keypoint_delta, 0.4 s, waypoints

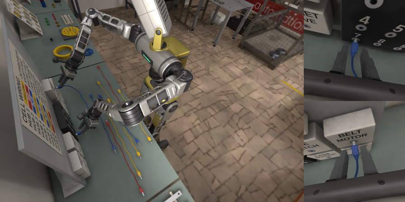R -507 744 661, -58 73 -36, -53 0 85, 25. L -341 849 397, -58 73 -36, -53 0 85, 25. Base. Camera 1743, 7 80 60, 100 -8 0

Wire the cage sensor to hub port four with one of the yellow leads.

R564395486480504525498505534 L555418490515501469531503481 B500500500
